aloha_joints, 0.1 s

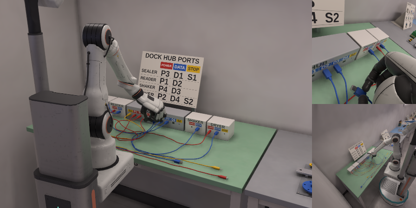R joints -6 3 134 -70 47 115, 529 -63 82, 17 7 -98, 31 -95 -1, 1, tips 24 51 155, 25 82 157, 9 64 89, -14 61 80, -31 59 72. Torso joints 521. Base. Camera -1066 -736 831, 87 36 -35, 38 -92 -1
[-0.108, 0.057, 2.341, -1.225, 0.817, 2.000, 0.01, 0.024, 0.051, 0.155, 0.025, 0.082, 0.157, 0.009, 0.064, 0.089, -0.014, 0.061, 0.080, -0.031, 0.059, 0.072, 0.521, 0.000, 0.000, 0.000]

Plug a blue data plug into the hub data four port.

[-0.063, 0.142, 2.305, -1.279, 0.852, 2.148, 0.00, 0.027, 0.077, 0.141, 0.031, 0.058, 0.143, 0.009, 0.065, 0.089, -0.014, 0.061, 0.079, -0.030, 0.059, 0.073, 0.521, 0.000, 0.000, 0.000]
